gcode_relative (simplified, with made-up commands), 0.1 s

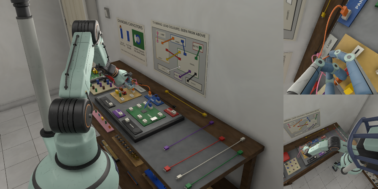R 481 466 84, 67 0 -74, -74 1 -67, 13, tips 0 28 99, 8 -1 144, -7 -1 144. Base. Camera -134 -715 758, 43 76 -49, 84 -53 -8

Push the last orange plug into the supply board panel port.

G91 G1 X-0.5 Y0.1 Z-3.5 A0.0 B0.0 C0.0 S0.0
